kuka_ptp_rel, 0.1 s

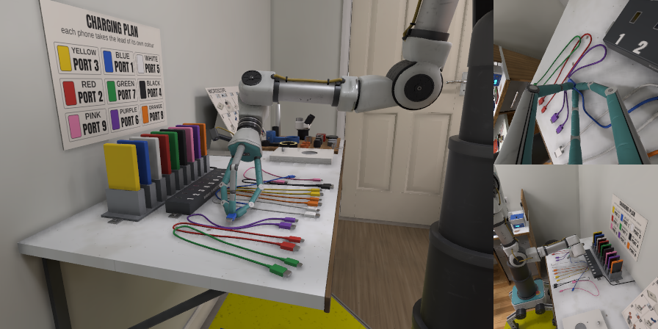R joints 5 8 -8 91 54 -90 97, 439 -39 20, -5 71 -70, 4 -70 -71, 5, tips 0 -12 199, 6 3 201, -7 3 201. Torso joints 521. Base. Camera 214 562 286, 30 -92 -25, -95 -30 -2

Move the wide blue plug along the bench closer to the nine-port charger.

GRIP(0.0)
SET_middle({middle_x 0.9, middle_y 0.2, middle_z -0.9})
